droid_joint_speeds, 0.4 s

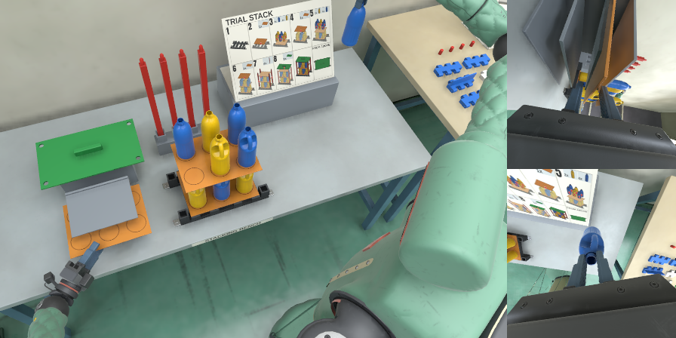R joints 104 80 -85 94 -87 107 16, 678 -681 1202, 1 -1 -100, -1 -100 1, 19. L joints 78 64 -120 85 29 59 130, 764 408 815, 35 -94 0, 0 0 100, 30. Torso joints 673. Base. Camera 149 414 1997, 34 -40 -85, -71 -70 4

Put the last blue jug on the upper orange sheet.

[-0.07, 0.15, 0.13, 0.72, 0.22, 0.00, -0.46, 1.00, 0.00, 0.00, 0.00, -0.01, 0.00, 0.00, 0.00, 0.73, 0.000, 0.000, 0.000, 0.000]
